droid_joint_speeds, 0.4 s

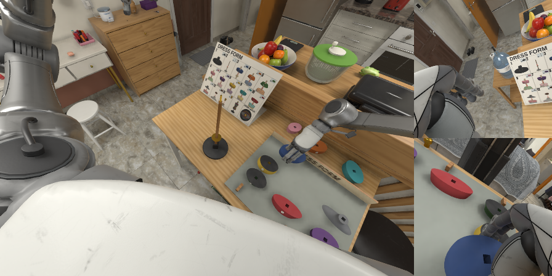R joints 74 61 -110 83 -44 68 48, 497 -277 73, -2 1 -100, -80 60 2, 79, tips 11 4 133, 25 98 136, 7 100 136, -10 43 72. L joints 59 69 -8 121 77 -112 50, 570 361 524, 0 0 -100, -100 0 0, 104, tips 9 10 133, 25 -112 135, 7 -113 135, -11 -113 131. Torso joints 818. Base. Camera 121 21 661, 49 16 -86, 31 -95 0

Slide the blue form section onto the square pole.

[0.07, -0.08, -0.05, 0.01, -0.28, 0.27, -0.39, 0.38, 0.000, 0.000, 0.000, 0.000, 0.000, 0.000, 0.000, 0.000, 0.000, 0.000, 0.000, 0.000, 0.00, 0.00, 0.00, 0.00, 0.00, 0.00, 0.00, 0.00, 0.000, 0.000, 0.000, 0.000, 0.000, 0.000, 0.000, 0.000, 0.000, 0.000, 0.000, 0.000, 0.000, 0.000, 0.000, 0.000]
